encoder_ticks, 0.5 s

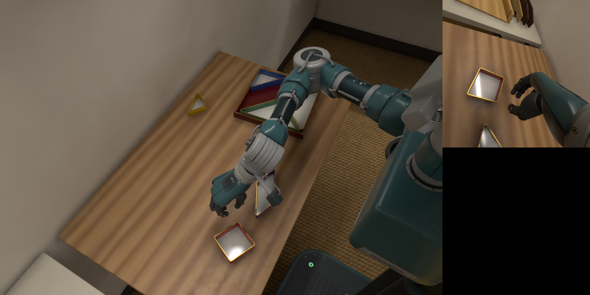R joints 79 23 -90 122 55 -72 48, 388 110 86, -3 -11 -99, 59 80 -10, 20, tips 15 29 124, 24 65 126, 6 64 125, -10 40 66, -21 39 60. Torso joints 649. Camera 167 436 908, 35 -47 -81, -83 -56 -3
2942,2309,1025,3441,2669,1229,2596,20,15,29,124,24,65,126,6,64,125,-10,40,66,-21,39,60,649

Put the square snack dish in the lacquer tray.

2932,2160,1020,3323,2730,1265,2484,20,15,30,125,24,65,126,6,65,125,-10,40,66,-21,39,60,649
